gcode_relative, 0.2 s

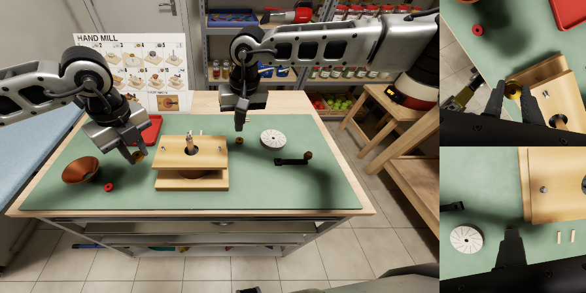R 470 -115 140, 1 0 -100, 4 100 0, 0. L 405 156 139, 0 0 -100, 67 -75 0, 25. Base. Head -8 49. Camera 117 -11 474, 65 -9 -76, -14 -99 0

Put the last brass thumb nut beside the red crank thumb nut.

T1 G91 G1 X-32.5 Y14.9 Z-2.5 A0.1 B0.3 C-2.9 S0.0
T2 G91 G1 X-13.9 Y19.5 Z-13.2 A-0.1 B-0.1 C-22.3 S16.3
